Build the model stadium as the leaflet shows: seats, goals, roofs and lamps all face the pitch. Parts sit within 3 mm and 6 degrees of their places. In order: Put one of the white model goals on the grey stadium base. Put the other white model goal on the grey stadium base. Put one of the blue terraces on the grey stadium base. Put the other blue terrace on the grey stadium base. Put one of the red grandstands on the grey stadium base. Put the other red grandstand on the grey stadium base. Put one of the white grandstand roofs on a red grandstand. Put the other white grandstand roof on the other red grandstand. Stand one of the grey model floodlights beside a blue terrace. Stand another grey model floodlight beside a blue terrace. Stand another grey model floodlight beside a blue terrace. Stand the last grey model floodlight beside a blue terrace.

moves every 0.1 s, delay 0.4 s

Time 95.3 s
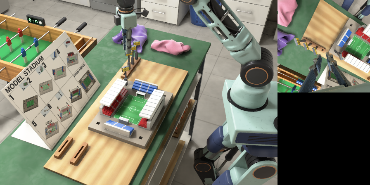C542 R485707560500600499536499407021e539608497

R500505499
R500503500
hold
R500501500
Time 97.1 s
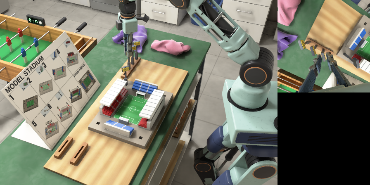C542 R485719566499600499537500407021e535615502

R499494500
R499486499
R499472499
R498460498500499500500
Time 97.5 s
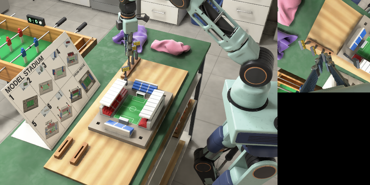C542 R486719566499600500537500407009e535614502

R497452495500497500500
R497451490500494500500
R495454480499489501500
R492461471499485502500e513483483
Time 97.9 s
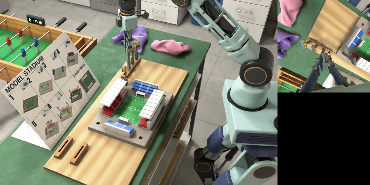C542 R485710566499600500537500407009e538611500

R490475460499480503500e513483478
R487487452499476503500e514483478
R487495449500475503500
R487498449500475503500
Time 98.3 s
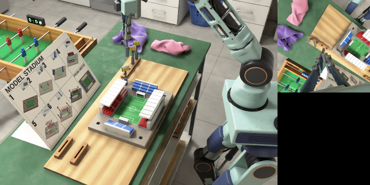C542 R483689560498600499548501412009e544603495

R487499450500475504500
R486498449500474504500
R487498450501474504500
R487499449501474504500
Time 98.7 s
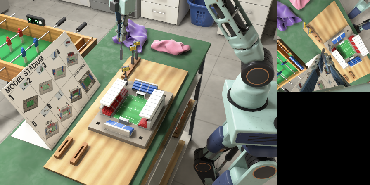C542 R478684539493600498576503435009e551596486

R487499450501474505500
R486498451502475505500
R485498451502476505500
R485501451502476505500
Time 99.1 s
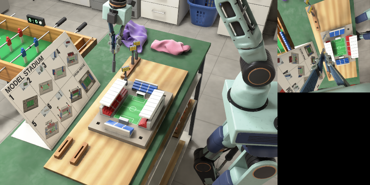C542 R473683517489599495595509469009e556591480

R487511456502478504500
R490520463502482504500e495502490
R493527472501487503500
R497531481501491502500
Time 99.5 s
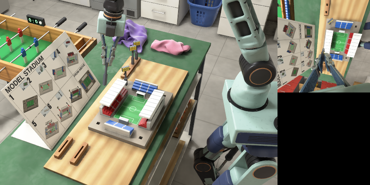C542 R466683495484598494598517507009e559590475

R499533489500494502500
R499532494500497501500
R499531496
R499529497500499501500
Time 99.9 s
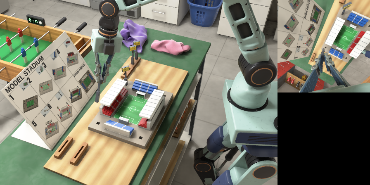C542 R463692480481598492593521532009e556591472

R500521499
R501514500500500500500
R500507500
R500504500
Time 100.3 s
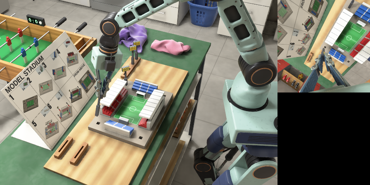C542 R462706477480598491591521536009e551594472

R500502500
hold
hold
hold
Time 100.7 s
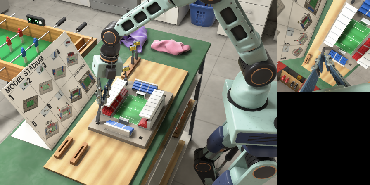C542 R462712477480598491591522536009e549595473

R500501501
R501503501500500501500
R501505501
R501504500
R501503500
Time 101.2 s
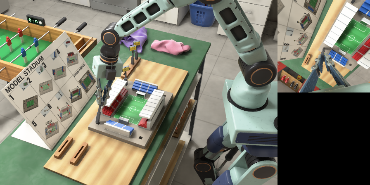C542 R462713477480598491591522536009e549596473

R503502501
R503500502
R502500501501500498500
R499500500502500496500
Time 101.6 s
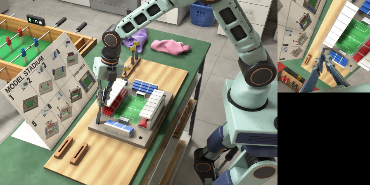C542 R463714477479597491590523536009e549596473

R497500500502500495500
R496501499502500495500
R496501499503500495500
R496501498503500496500
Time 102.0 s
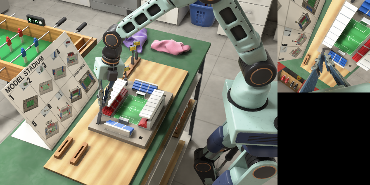C542 R463714477481598492591520536009e548596473

R496501499502500496500
R495501499502500496500
R495501499502500495500
R495501498502500496500
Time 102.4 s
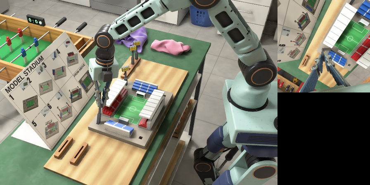C542 R461714477488599495592513537009e544599471

R495501498502500496500
R495501498502500496500
R496501499502500497500
R497503499
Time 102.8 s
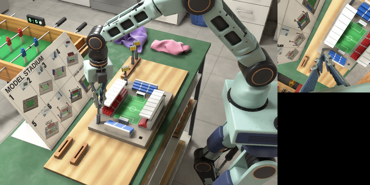C542 R459715476495600497593506537009e539603469

R499505500
R499506500
R499505500
R499503499
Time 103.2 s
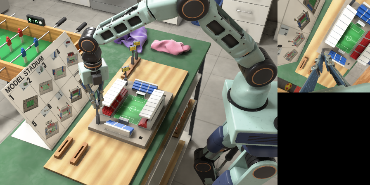C542 R457716475499600499593501537009e536606468

hold
hold
R500502500500500500524
Re500501496
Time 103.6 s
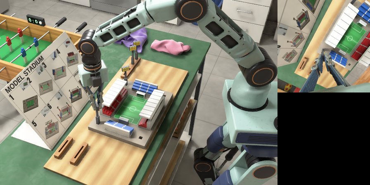C542 R457717475499600499593501537009e535607468

hold
hold
hold
R501498500
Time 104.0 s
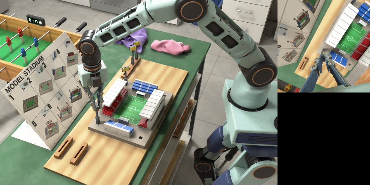C542 R457717475499600499593501537022e535607467

R501491500
R502483506500503500500
R506477517500508500488
R511480531500514500500
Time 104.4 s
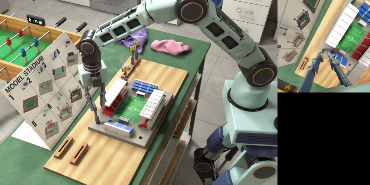C542 R457717475499600499593501537033e536607466

R516489544500519499500
R517496551500522499500
R518497553500523500500
R517497551500523500500
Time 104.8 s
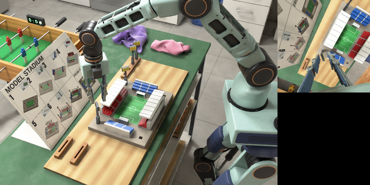C542 R460709482499600500597501526026e540603469

R518498550500523500500e501500513
R517499551500523500500e499502512
R516499552500523499500
R515499552500523499500
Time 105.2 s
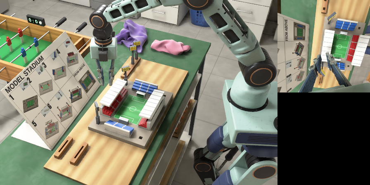C542 R467707505499600500600501492021e542601476

R515500552500523500500
R515499550501523500500
R516498550501523500500
R517498550500523500500
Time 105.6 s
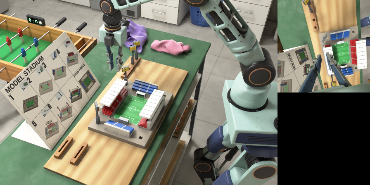C542 R474706528500600499590500457021e541602483

R518498552500523500500
R518499552501523500500e494513522
R516500549501522500500e493515522
R514503542500519500500
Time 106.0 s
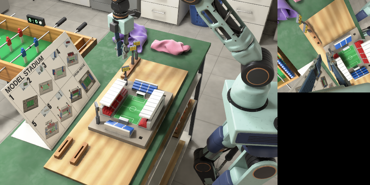C542 R481706550499600499570500429021e540605492

R512508534500515500500
R507512521501509500500
R503513508501504500500
R500510501
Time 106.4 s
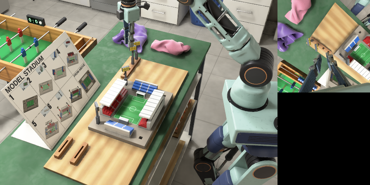C542 R488706571500600499543499410021e538612503

R500506499
R500502499
hold
hold
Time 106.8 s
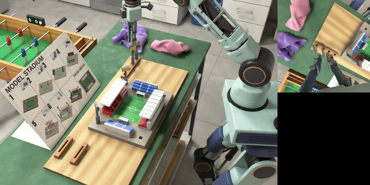C542 R490711577500600500535500406021e536615507

hold
R501503500500499500500
R501507501
R501513501500499500500
R500516500
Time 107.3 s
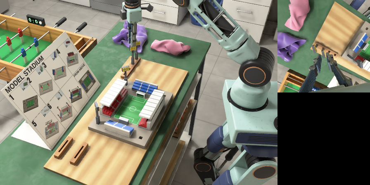C542 R490711576500600500535500406021e536615506

R500513500
R500508501
R500504501
R500502500500500500479
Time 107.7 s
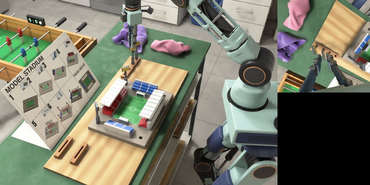C542 R490716576500600500537500407021e536617507

hold
hold
hold
R500499499
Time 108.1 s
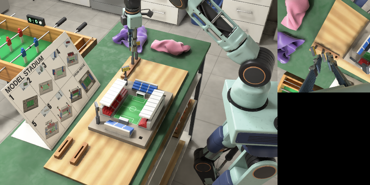C542 R490719577500600500537500407019e535618508

R500494499
R501487498500501500500
R505480493499505500500
R511477485499511501500
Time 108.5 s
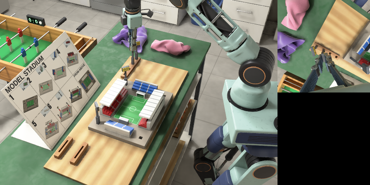C542 R490719577500600500537500407009e535617508

R518481475498520503500e513473475
R524488465497527503500
R528492459497530503500
R530492458496531502500
